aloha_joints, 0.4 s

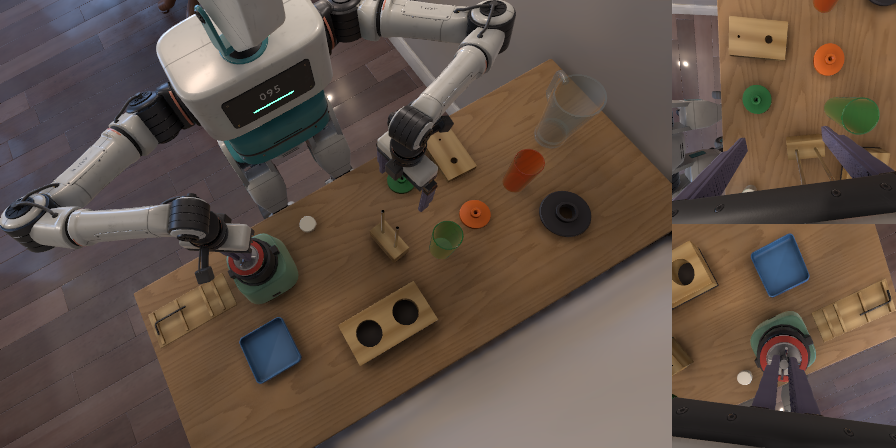R joints 120 56 -102 119 -69 93 96, 372 -231 205, 0 0 -100, -55 -83 0, 15. L joints 99 44 -85 111 -80 98 -11, 412 171 176, 0 0 -100, 98 19 0, 122. Torso joints 284. Base. Camera 712 -65 1067, -32 6 -95, 49 87 -11
[1.731, 0.760, -1.481, 1.938, -1.390, 1.713, -0.187, 0.95, 2.093, 0.977, -1.780, 2.081, -1.204, 1.628, 1.671, 0.12, 0.284, 0.000, 0.000, 0.000]

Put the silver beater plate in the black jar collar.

[1.731, 0.760, -1.481, 1.939, -1.390, 1.713, -0.187, 0.95, 2.091, 0.971, -1.782, 2.092, -1.217, 1.624, 1.676, 0.00, 0.284, 0.000, 0.000, 0.000]
